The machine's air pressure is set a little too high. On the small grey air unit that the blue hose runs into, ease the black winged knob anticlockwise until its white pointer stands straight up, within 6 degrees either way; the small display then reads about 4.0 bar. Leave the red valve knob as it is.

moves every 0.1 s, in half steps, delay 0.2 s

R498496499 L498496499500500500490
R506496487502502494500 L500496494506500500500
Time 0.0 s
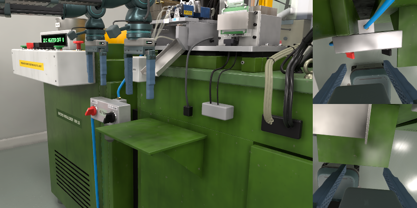C512 R489535435500600500564500423080e467472422 L449535496500600500563500423080e426472486

R519496470506508487500 L501496485514502503472
R534494448511512480500 L502494475522504503500
R547490431513516475500 L502490469528506505460
R552486422512518470500 L503486465532506505464
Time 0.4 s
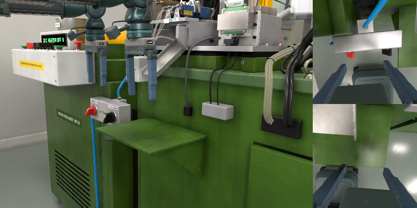C512 R491535431506600502561499421080e466472419 L449535495498600506563506422078e426472483

R550482420511520468500 L503480465535506503500
R551476418511520468500 L501476465535506501500
R550472414510520465500 L500472464536506500500
R551468412509520467500 L500468464534506499500
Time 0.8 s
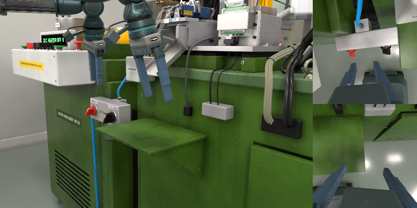C512 R502532415526596509550495413080e463472403 L450532488496595529559526423035e428472466

R551464412507520467500 L498464463534506499500
R545466424506516470500 L498464468530506498500
R534470442503512478500 L496470473522504497500
R520480465501508485500 L497482484513502498500
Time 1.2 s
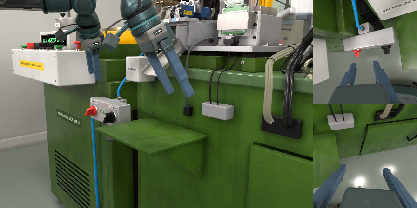C512 R514527398549587510536491407080e459472387 L451526480498585552556544430035e427472448

hold
L498496499
R497496501
hold
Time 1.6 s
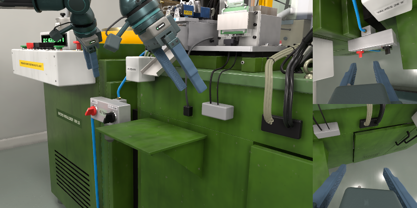C512 R518524391556582509531489405080e458472381 L451523477500581559555549433035e425472440

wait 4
R498500499 L496500501
R498508499e500512500 L496508501e498512499
R497520501e500524500 L497520501e498524499
R497534501e500536500 L500534500e500536500
R498544499e504544501 L498546499e499544502
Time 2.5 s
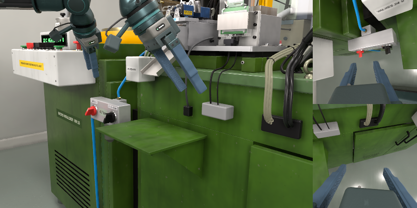C512 R518525391556582509531489405080e458473381 L450524477500581559555549433035e425473440

R498554499e508546501 L498554499e499546504
R498556499e508546501 L497556501e500546506
R499554502e506546502 L497554501e501546504
R499550502e502546501 L498550499e500546500
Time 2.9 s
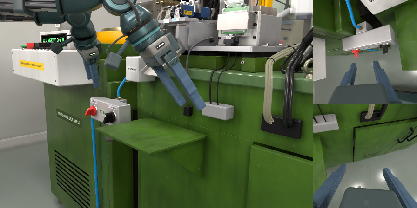C512 R517532391556582509531489405080e458482382 L450531477500581559555549432035e425482440

R497552501e502546501 L498552499e500546500
R498550499e500546500 L498552499e500546500
R498552499e502546501 L498552499e499546502
R498550499e500546500 L498550499e500546500
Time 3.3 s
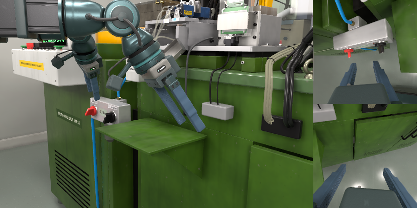C512 R518542391555583509531490405080e459491382 L450542477500582558555548432035e425491440

R498550499e500546500 L498550499e500546500
R498550499e502546501 L497550501e499546502
R498550499e502546501 L497550501e499546502
R497552501e502546501 L500552500e499546502
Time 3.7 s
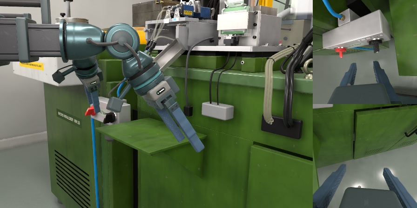C512 R517554391555583509531489405080e459501382 L450553477500582558555548432035e425501440

R497546501e500546500 L500548500e501546498
R500538500e494546500 L498538499e500546494
R498524499e494532498 L498524499e498532493
R498508499e498514499 L498508499e499514497
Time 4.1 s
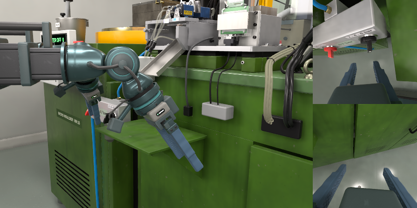C512 R517564391555583509531489405080e458511382 L450563477500582558555548432035e425511440

hold
hold
hold
L513498506
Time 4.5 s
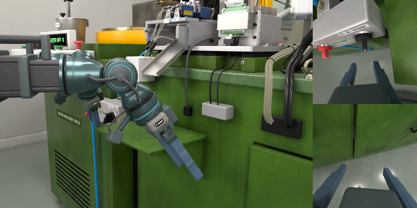C512 R518567391557582509531489405080e458516382 L450566477500581559555549433035e425516440

L527498513501502498500
L534498518
L528498518501502498500
L520498515
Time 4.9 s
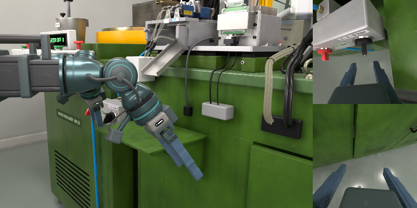C512 R518567391556582509531489405080e458515381 L452566478500581559555549433035e427515441

L511498510
L504498506
hold
L497496501500500500474
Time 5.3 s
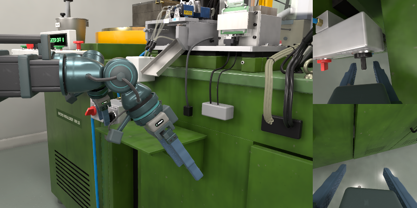C512 R518567391556582509531489405080e458515382 L458566482502581559555549432035e432515443

hold
hold
hold
hold
hold
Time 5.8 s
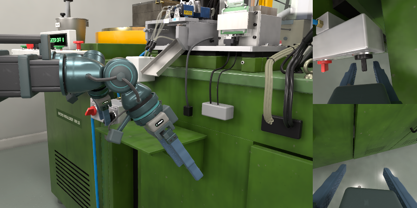C512 R518567391556582509531489405080e458515382 L458566482501581559555549432033e432515444

L500498500501502498497
L500500500498504493500
L500500500496506486500
L501502498495508477500
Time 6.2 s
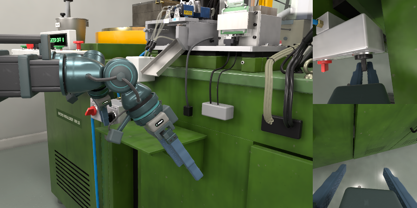C512 R518567391556582509531489405080e458515382 L458566482502581559555549432009e432515444

L501502498493508472500
L501502496489508471500
L501502496486506472500
L499502496484504471500
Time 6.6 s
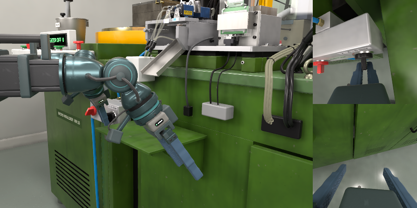C512 R517567391556582509531489405080e458515382 L459566482515581556558539429009e424515445

L499500496482504473500
L500500494481504475500
L499500496481502476500
L499498496483502482500
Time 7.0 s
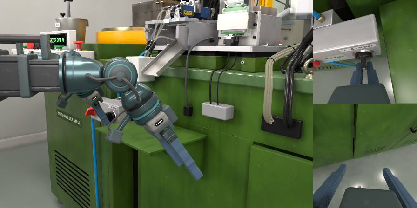C512 R517567391556582509531489405080e458515381 L459567481533582547562519424009e414515449

L499498497487500487527
hold
L496498499497502497500
hold
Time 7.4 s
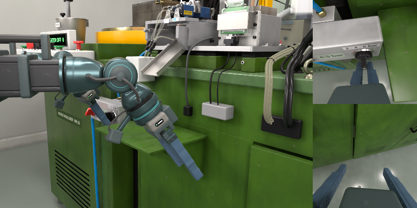C512 R517567391556582509531489405080e458515381 L460567481543582538563503422009e408515453

L496498499
hold
hold
hold
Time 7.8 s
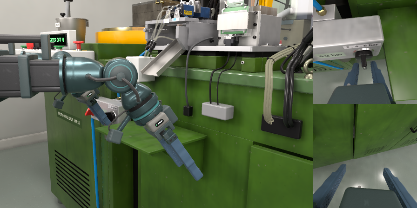C512 R517567391556582509531489405080e458515381 L460567481545582536563500422032e407515453

hold
hold
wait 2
L500498500
hold
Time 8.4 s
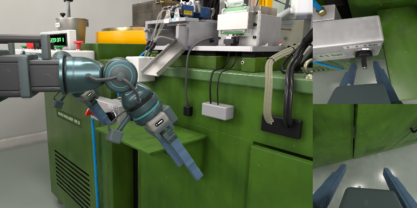C512 R517567391556582509531489405080e458515382 L460567481545582536562500422036e407515453

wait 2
R498494499 L498496499
R498486499e500488500 L498486499e501488498
R497472501e500474500 L498472499e501474498
R497458501e500462500 L498458499e501462498
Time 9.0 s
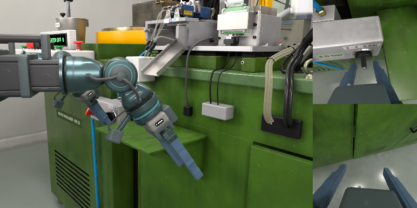C512 R518567391557582509531489405080e458515381 L460567481545582536562500422036e407515453

R498446499e496456501 L498446499e497456497
R498436499e492452499 L498436499e494452494
R498436499e492454499 L498438499e495454496
R500442500e498454499 L500444500e501454498
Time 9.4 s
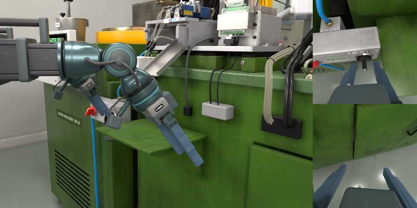C512 R517558391557582509530489405080e457508382 L460558480545581536562500422036e407508453

R500442500e500454500 L500444500e500454500
R498442499e498454499 L497442501e498454499
R497444501e498454499 L497444501e498454499
R497444501e500454500 L498446499e500454500
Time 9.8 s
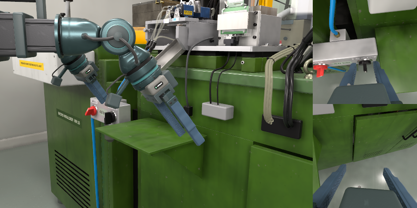C512 R518549391558581509530489405080e457498381 L460549480546581537562500422036e406498453

R500444500e500454500 L500444500e501454498
R498442499e498454499 L498442499e499454497
R498442499e498454499 L498444499e500454500
R497450501e502454501 L498450499e504454501
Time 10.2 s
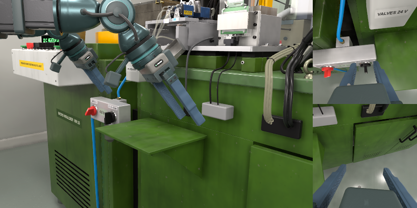C512 R518538391558581509530489405080e457488381 L460538480546581537562500422036e406488453

R498462499e508460501 L497462501e507460504
R500478500e506478502 L497480501e505478504
hold
hold
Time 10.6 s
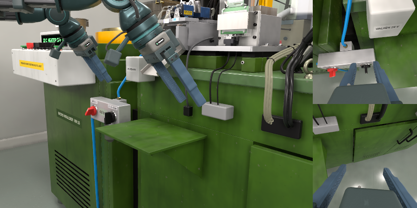C512 R517530391557582509531489405080e457479382 L460530480545582536562500422036e407479453

hold
hold
hold
hold
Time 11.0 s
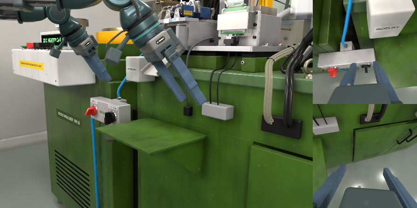C512 R518530391557582509530489405080e458478382 L460530480545582536562500422036e407478453

hold
hold
hold
hold
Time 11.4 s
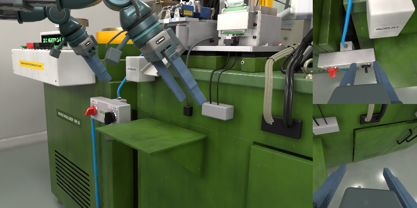C512 R518530391557582509531489405080e458478382 L460530480545582536562500422036e407478453

hold
hold
hold
hold
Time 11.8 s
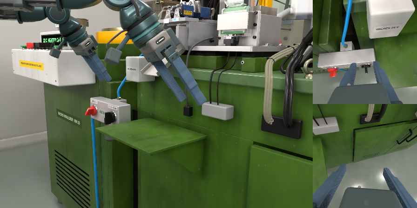C512 R518530391557582509530489405080e458478382 L460530480545582536562500422036e407478453

done
